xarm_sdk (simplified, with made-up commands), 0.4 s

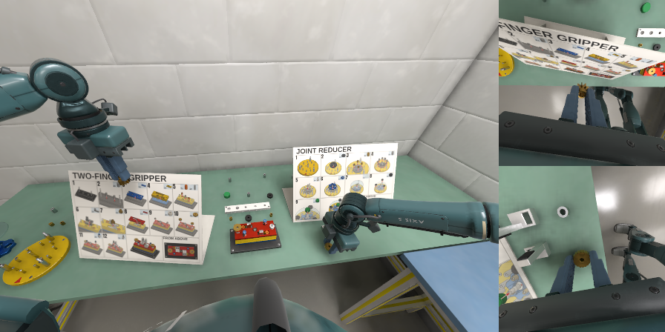R 419 -243 29, 0 1 -100, -98 -21 0, 26. L 393 349 329, 0 0 -100, -1 -100 0, 12. Base. Head 5 38. Camera 115 8 596, 78 7 -62, 9 -100 0
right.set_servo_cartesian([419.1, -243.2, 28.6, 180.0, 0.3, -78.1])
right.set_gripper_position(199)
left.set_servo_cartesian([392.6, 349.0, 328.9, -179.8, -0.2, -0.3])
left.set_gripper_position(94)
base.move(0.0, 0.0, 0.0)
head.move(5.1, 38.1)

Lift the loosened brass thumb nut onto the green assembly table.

right.set_servo_cartesian([420.3, -242.9, 20.4, 180.0, 0.4, -78.0])
right.set_gripper_position(1)
left.set_servo_cartesian([392.6, 349.0, 329.0, -179.8, -0.2, -0.3])
left.set_gripper_position(2)
base.move(0.1, 0.1, 0.0)
